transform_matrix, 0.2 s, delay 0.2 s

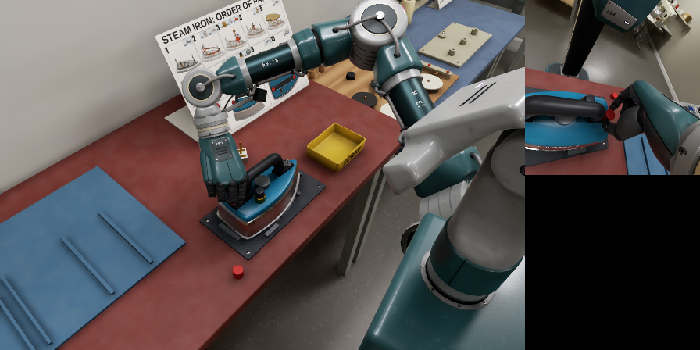R 445 -88 103, 0 0 -100, -81 59 0, 11, tips 16 28 124, 15 63 125, 7 45 69, -10 42 62, -22 41 56. Base. Camera 113 308 707, 38 -57 -72, -83 -56 0
matrix: -0.588 -0.809 -0.001 0.445 -0.809 0.588 -0.005 -0.088 0.005 -0.001 -1.000 0.103; gripper: 0.011; thumb: 0.016 0.028 0.124; index: 0.015 0.063 0.125; middle: 0.007 0.045 0.069; ring: -0.010 0.042 0.062; little: -0.022 0.041 0.056
base: 0.000 0.000 0.000

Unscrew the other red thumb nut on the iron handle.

matrix: -0.588 -0.809 -0.002 0.445 -0.809 0.588 -0.005 -0.088 0.005 -0.001 -1.000 0.103; gripper: 0.000; thumb: 0.014 0.044 0.121; index: 0.018 0.047 0.122; middle: 0.007 0.045 0.068; ring: -0.010 0.042 0.061
